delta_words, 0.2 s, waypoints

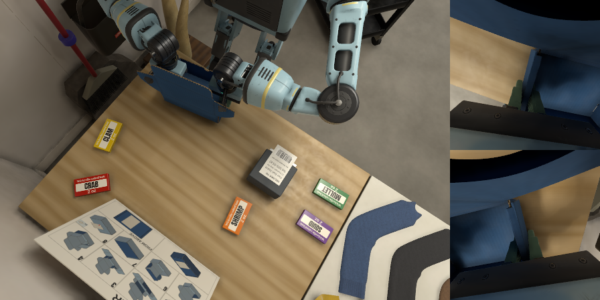R -149 936 530, 0 100 0, -92 0 40, 14. L 44 924 446, 1 100 -1, -92 1 40, 13. Base. Camera 1766, 4 96 28, 100 -4 0

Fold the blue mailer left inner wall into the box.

R left 1 up 5 tipaway 0 open 5 L left 2 up 1 away 1 tipaway 0 open 11 B500500500
